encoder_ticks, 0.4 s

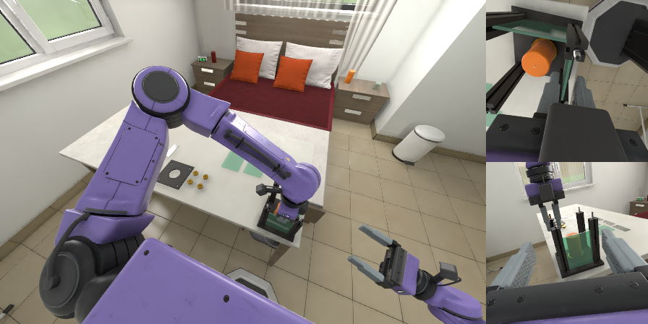R joints 124 111 22 120 152 65 -137, 356 -227 189, 28 96 4, 96 -28 0, 94. L joints 119 13 61 114 -51 -71 17, 367 -11 158, 0 0 -100, -100 2 0, 23. Torso joints 763. Base. Camera 120 30 694, 58 25 -77, 40 -92 0
3462,3308,2302,3419,3778,2789,486,94,3397,2191,2741,3340,1470,1240,2241,23,763,0,0,2048

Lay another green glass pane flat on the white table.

3462,3308,2302,3419,3778,2790,486,94,3391,2188,2736,3337,1462,1246,2240,20,763,0,0,2048
